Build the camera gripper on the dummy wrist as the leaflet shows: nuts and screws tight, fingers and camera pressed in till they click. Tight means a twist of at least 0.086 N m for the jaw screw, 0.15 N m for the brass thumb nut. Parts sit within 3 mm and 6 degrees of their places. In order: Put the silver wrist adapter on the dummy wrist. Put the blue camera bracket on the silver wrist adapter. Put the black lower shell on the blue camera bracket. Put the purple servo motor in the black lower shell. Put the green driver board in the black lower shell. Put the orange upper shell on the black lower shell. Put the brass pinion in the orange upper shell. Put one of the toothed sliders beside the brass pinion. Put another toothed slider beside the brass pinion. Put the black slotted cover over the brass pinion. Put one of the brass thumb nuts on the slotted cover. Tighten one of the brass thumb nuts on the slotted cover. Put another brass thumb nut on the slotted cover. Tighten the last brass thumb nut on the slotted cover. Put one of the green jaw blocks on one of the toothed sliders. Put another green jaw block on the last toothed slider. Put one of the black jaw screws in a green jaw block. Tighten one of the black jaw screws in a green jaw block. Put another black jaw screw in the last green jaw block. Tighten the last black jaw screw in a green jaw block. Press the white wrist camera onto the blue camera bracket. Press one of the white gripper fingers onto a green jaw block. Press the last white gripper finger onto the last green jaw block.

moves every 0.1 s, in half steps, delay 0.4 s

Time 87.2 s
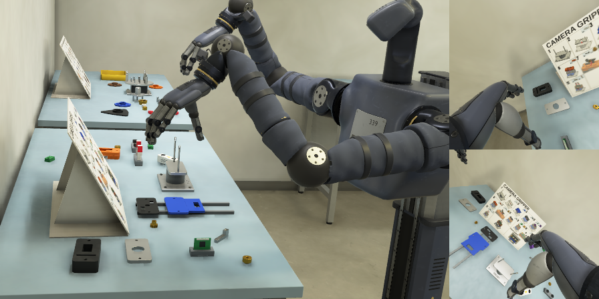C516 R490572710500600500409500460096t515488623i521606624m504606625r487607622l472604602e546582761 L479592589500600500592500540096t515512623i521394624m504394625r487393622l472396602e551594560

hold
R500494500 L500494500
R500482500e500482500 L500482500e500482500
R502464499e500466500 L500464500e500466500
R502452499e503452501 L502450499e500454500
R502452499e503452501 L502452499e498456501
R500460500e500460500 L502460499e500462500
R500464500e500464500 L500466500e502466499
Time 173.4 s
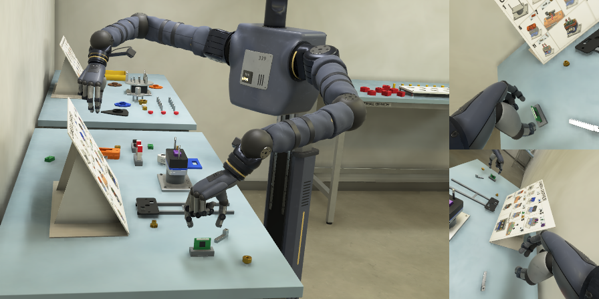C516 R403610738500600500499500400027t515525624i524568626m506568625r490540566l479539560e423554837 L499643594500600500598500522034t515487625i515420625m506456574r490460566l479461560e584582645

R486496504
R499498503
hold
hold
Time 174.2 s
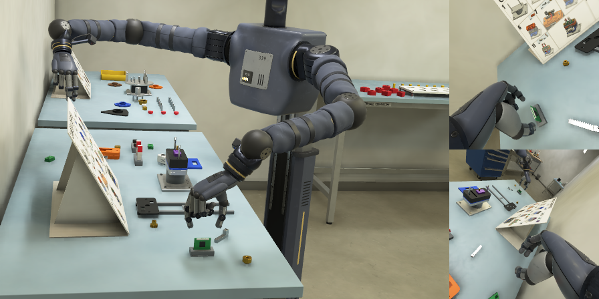C516 R382604744500600500540500408027t515525624i524568626m506568625r490540566l479539560e419558825 L499644595500600500598500521034t515487625i515420625m506456574r490460566l479461560e584581645

L499524498
L500520500
L500520500
L500512500
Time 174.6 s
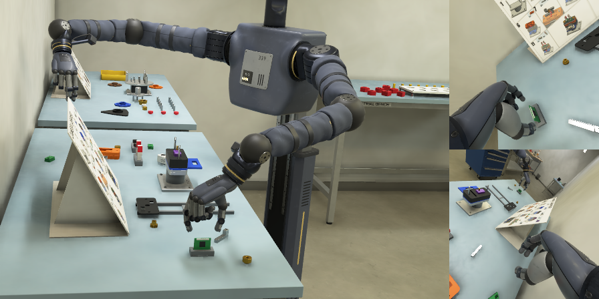C516 R382605744500600500540500408027t515525624i524568626m506568625r490540566l479539560e419558825 L498647594500600500598500522034t515487625i515420625m506456574r490460566l479461560e583583645

hold
hold
Lt500495500i500504500
Li500505500
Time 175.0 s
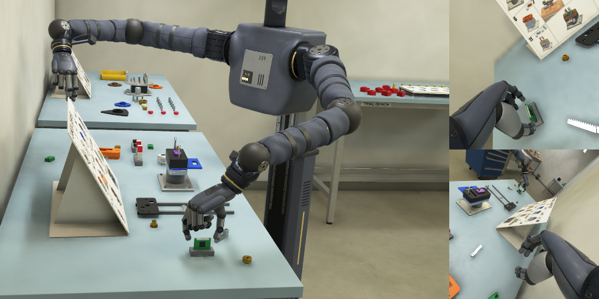C516 R382605744500600500540500408027t515525624i524568626m506568625r490540566l479539560e419558825 L498652594500600500597500522034t515487625i515420625m506456574r490460566l479461560e582585645

Lt500495500i500505500
Lt500495500i500505500
Li500505500
Lt500496500i500505500
Lt499500500i500502500
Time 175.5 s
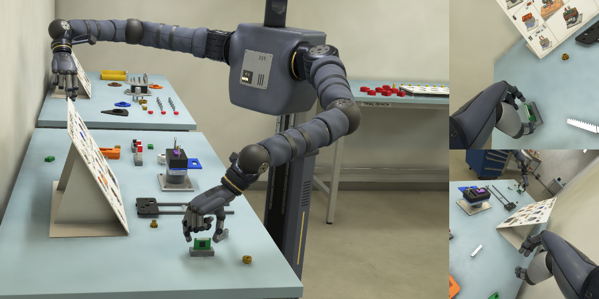C516 R382605744500600500540500408027t515525624i524568626m506568625r490540566l479539560e419558825 L498652594500600500597500522029t515483625i515422625m506456574r490460566l479461560e582585646

Lt500496499i500504499m500500499r500500499
Lt501491498i501508498m500500497r500500497l500500498
Lt501487497i501511497l501500497
Li501510498m500500497r500500497
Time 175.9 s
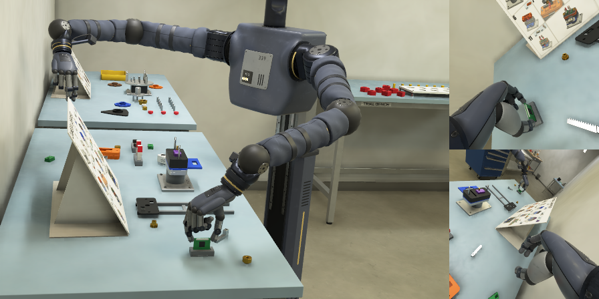C516 R382605744500600500540500408027t515525624i524568626m506568625r490540566l479539560e419558825 L498652594500600500597500522023t515480625i515427626m506456574r490460566l479461560e582585645

Li501511498m500500497r500500497l501499497
Lm500500497r500500497
Lm500500497r500500497l500500498
Lm500500497r500500497l500500498
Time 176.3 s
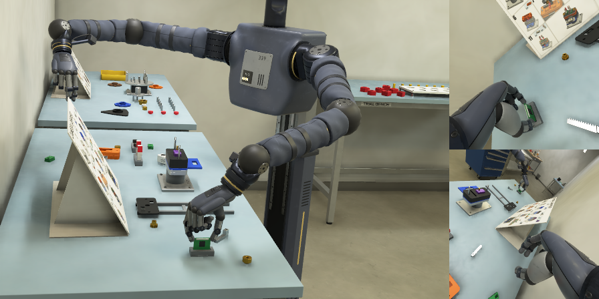C516 R382605744500600500540500408027t515525624i524568626m506568625r490540566l479539560e419558825 L498652594500600500597500522021t515479624i515428625m506456572r490460564l479461558e582585645

hold
Lm500500497r500499497l500499498
hold
hold
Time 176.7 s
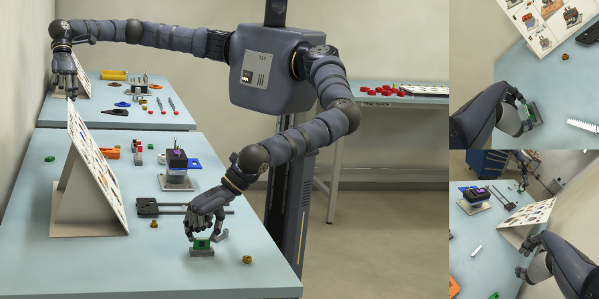C516 R382605744500600500540500408027t515525624i524568626m506568625r490540566l479539560e419558825 L498652594500600500597500522021t515478624i515428625m506456568r490460561l479460555e582585645

L500486500m500499498r499499499l500499498
L500472500
L500460500
L500452500r500498499
L501428502
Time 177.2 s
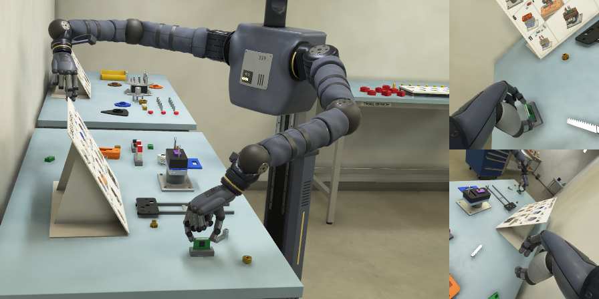C516 R382605744500600500540500408027t515525624i524568626m506568625r490540566l479539560e419558825 L498652594500600500597500522021t515478624i515428625m506456565r490459557l479459552e582585645

L500400500e513454490
L500382500e511446491
L499378509
L492396543
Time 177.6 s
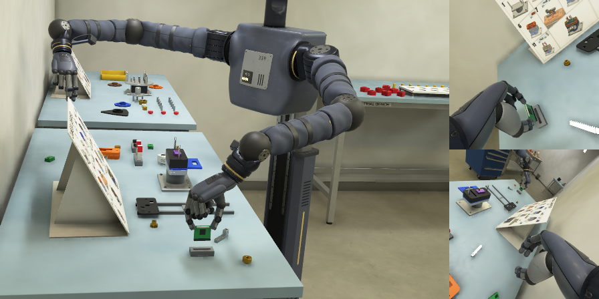C516 R382605744500600500540500408027t515525624i524568626m506568625r490540566l479539560e419558825 L498643594500600500597500522021t515478624i515428625m506455563r490458556l478458551e583582645

L486424578
L479460605
L475486619
L474500627
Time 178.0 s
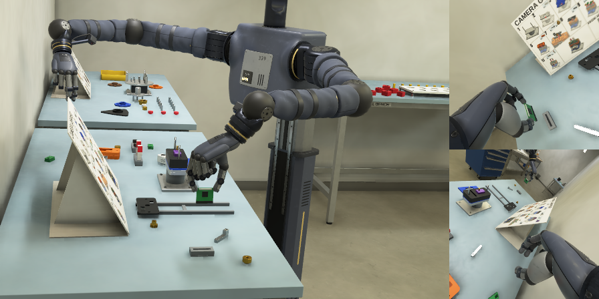C516 R382605744500600500540500408027t515525624i524568626m506568625r490540566l479539560e419558825 L498618596500600500597501523021t515478624i515428625m506455563r490457556l478458551e587572643

L474502628502502499500e504494500
L476500628e495488498
L474498628e483494496
L474500628
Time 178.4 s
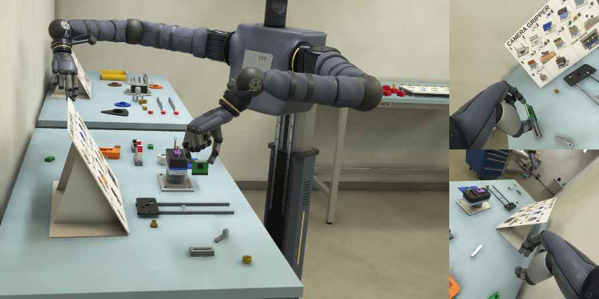C516 R382605744500600500540500408027t515525624i524568626m506568625r490540566l479539560e419558825 L493611619500600499597500522021t515478624i515428625m506455563r490457556l478458551e593568644

L474502628
L474500627
L474500627
L474500627e416502501
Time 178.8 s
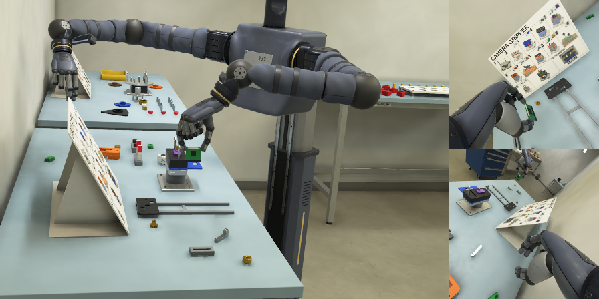C516 R382604744500600500540500408027t515525624i524568626m506568625r490540566l479539560e419558825 L487611646500600499598500522021t515478624i515428625m506455563r490457556l478458551e591567644

L476500628e408496504
L476498628
L474500628
L474500628
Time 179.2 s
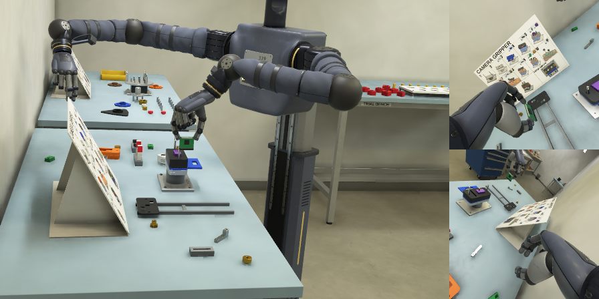C516 R382605744500600500540500408027t515525624i524568626m506568625r490540566l479539560e419558825 L481611673500600500598500522021t515478624i515428625m506455563r490457556l478458551e579568642

L476502626
L478514621e386508553
L480532606e400516560
L488554568e440530543
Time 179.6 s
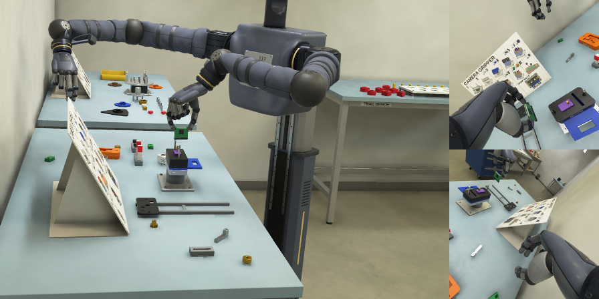C516 R382605744500600500540500408027t515525624i524568626m506568625r490540566l479539560e419558825 L475611700500600500598500522021t515478624i515428625m506455563r490457556l478458551e557568645

L496570526
L501562502
L503540497
L501518497
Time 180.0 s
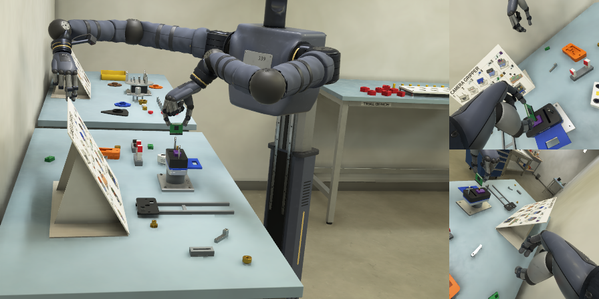C516 R382605744500600500540500408027t515525624i524568626m506568625r490540566l479539560e419558825 L470616724500600500598500522021t515478624i515428625m506455563r490457556l478458551e533571656

hold
hold
hold
hold
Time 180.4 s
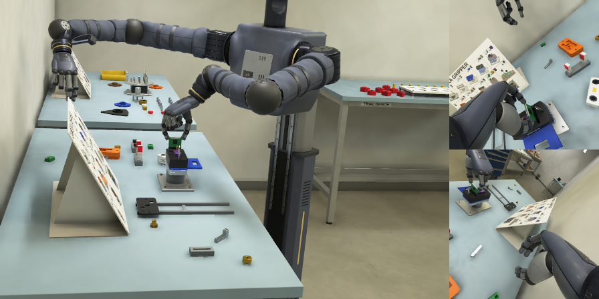C516 R382605744500600500540500408027t515525624i524568626m506568625r490540566l479539560e419558825 L470627725500600500598500522021t515478624i515428625m506455563r490457556l478458551e531578658

hold
hold
hold
hold
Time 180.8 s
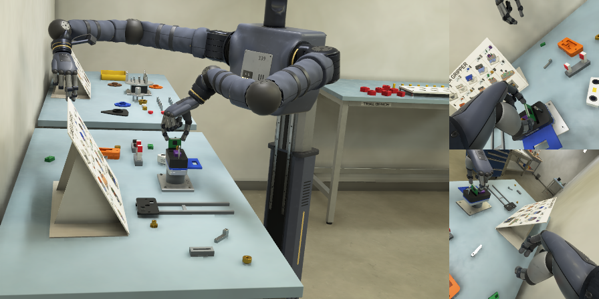C516 R382605744500600500540500408027t515525624i524568626m506568625r490540566l479539560e419558825 L470627726500600500598500522021t515478624i515428625m506455563r490457556l478458551e531579658

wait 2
L505502502499500503500
L510502502
L507504501499500503500
L503506501
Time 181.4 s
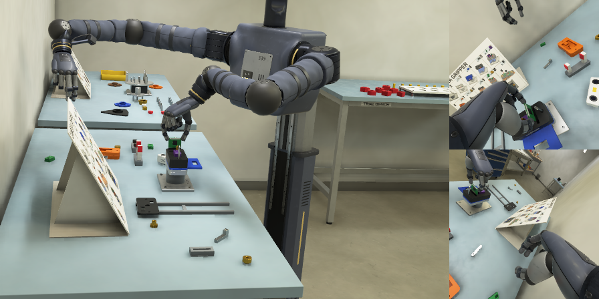C516 R382605744500600500540500408027t515525624i524568626m506568625r490540566l479539560e419558825 L470627726500600500598500522021t515478624i515428625m506455563r490457556l478458551e531578658

L500506500
L500506500
L500506500
L500506500
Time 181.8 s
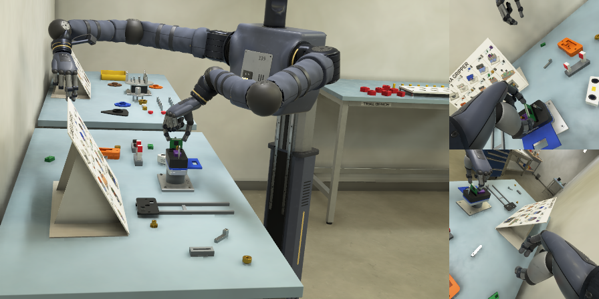C516 R382605744500600500540500408027t515525624i524568626m506568625r490540566l479539560e419558825 L471628726499600499598501522021t515478624i515428625m506455563r490457556l478458551e531579658

hold
hold
hold
hold
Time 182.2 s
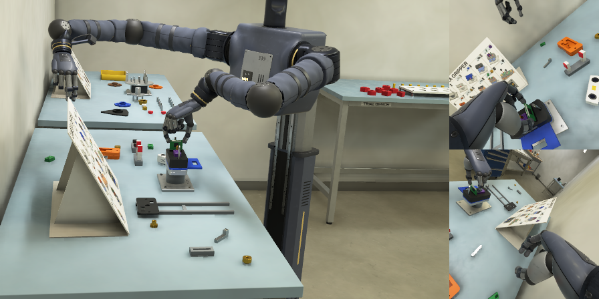C516 R382605744500600500540500408027t515525624i524568626m506568625r490540566l479539560e419558825 L471629726498600499598502522021t515478624i515428625m506455563r490457556l478458551e531580658

hold
L503514501
L501528502
L500530500
L500520500e501506502
L502510499
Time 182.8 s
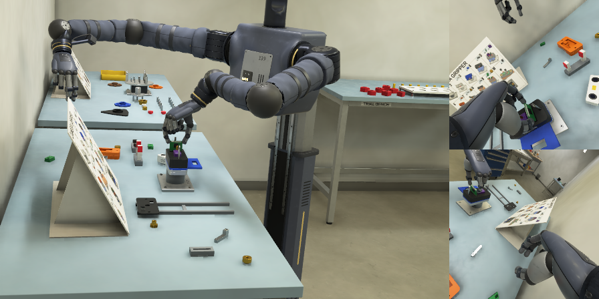C516 R382605744500600500540500408027t515525624i524568626m506568625r490540566l479539560e419558825 L471630726498600499598502522021t515478624i515428625m506455563r490457556l478458551e532580658

L500504500
hold
hold
hold
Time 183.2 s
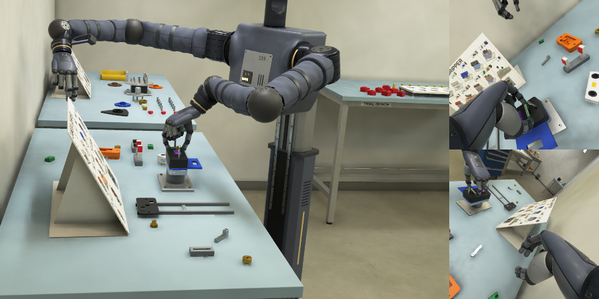C516 R382605744500600500540500408027t515525624i524568626m506568625r490540566l479539560e419558825 L471635726499600499598502522021t515478624i515428625m506455563r490457556l478458551e532583659

Lt500495499i500506499
Lt500499500i500500501
Lt500502500i500498500
Lt500503500i500497500
Lt500503500i500497500
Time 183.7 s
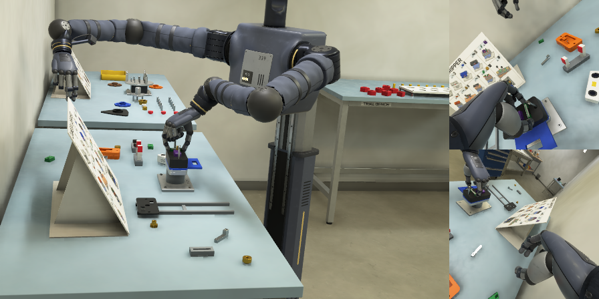C516 R382605744500600500540500408027t515525624i524568626m506568625r490540566l479539560e419558825 L471635726499600499598502522021t515478624i515428625m506455563r490457556l478458551e532583659

Li500498500
Lt500502500m500501505r500501502l500501501
Li500499500m500500506r500502506l500502505
Lm500500506r500502504l500502504
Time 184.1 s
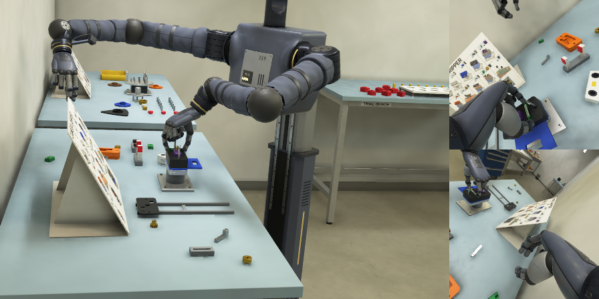C516 R382605744500600500540500408027t515525624i524568626m506568625r490540566l479539560e419558825 L471635726498600499598502522025t515481624i515425625m506455563r490457556l478458551e532583659

Lt500501500m500500506r500503504l501501506
Lm500501505r500501505
Ll501500504
Lm500500502
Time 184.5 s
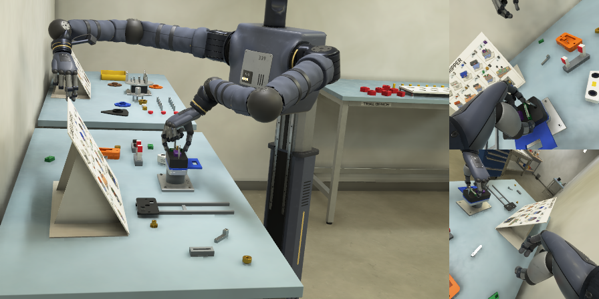C516 R382605744500600500540500408027t515525624i524568626m506568625r490540566l479539560e419558825 L471636726498600499598502522028t515483624i515424625m506456568r490459559l478460553e532583659

R507514512500502500500t500492500i500508500m500508500 L500492500r500500502
R521538534500508500500t500484500i500517500m500516500 L500480500r500500501
R533562558500514500500t500480500i500520500m500520500 L503466492
R542578573500518500500 L508458479
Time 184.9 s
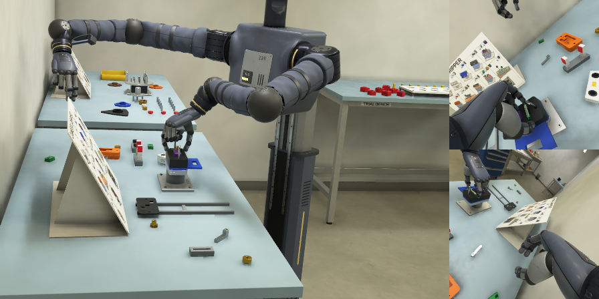C516 R382605744500600500540500408027t515525624i524568626m506568625r490540566l479539560e419558825 L471636726498600499598502522028t515483624i515423625m506457573r490460565l479461559e532583659

R548586577498520501500 L515458448
R550588576498520501500 L523466412e583464445
R549586575499520498500 L527470386e609460440
R548586575499520498500 L529472379e620466449
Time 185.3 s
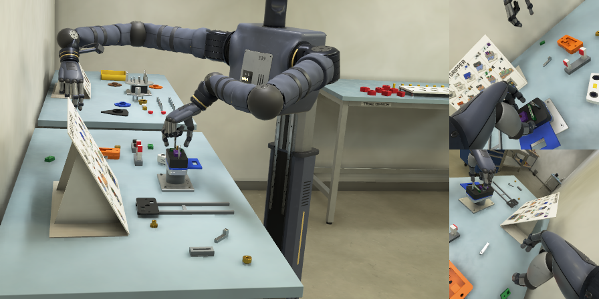C516 R387614752500600500533500406061t515509625i524585626m507585626r490540566l479539560e421561835 L471630725498600499598502522029t515483624i515423625m506456574r490460566l479461559e532581658

R543582569500518500500 L529472381e621468461
R533574556500514500500 L528472383
R520560537500508500500 L527474384501500497500
R509546516 L527474380
